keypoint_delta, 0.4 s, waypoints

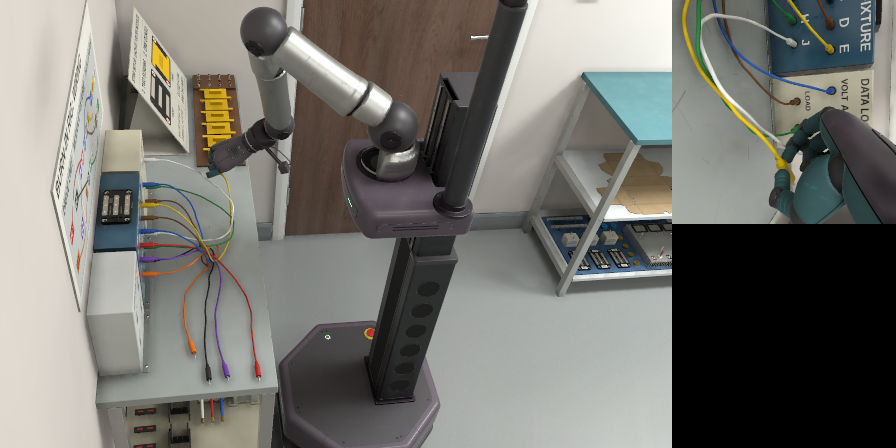R -194 1189 1438, -43 79 43, -71 1 -70, 1, tips 17 34 107, 18 57 108, 7 45 63, -10 43 56, -22 42 51. Base. Camera 1295, 7 68 73, 99 -11 0

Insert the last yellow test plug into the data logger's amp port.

R504455494462503454479503453t501509495i502492495m500500500r500500500l501499501 B500500500
